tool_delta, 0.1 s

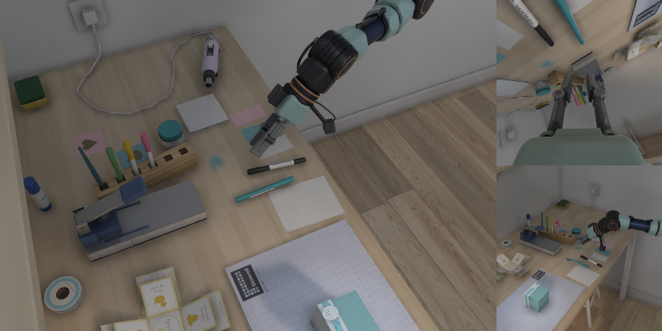R 18 693 597, -60 73 -32, 6 -37 -93, 25. Base. Camera 816, 0 79 62, 100 0 0

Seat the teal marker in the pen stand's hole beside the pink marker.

R533501494503498464500 B500500500
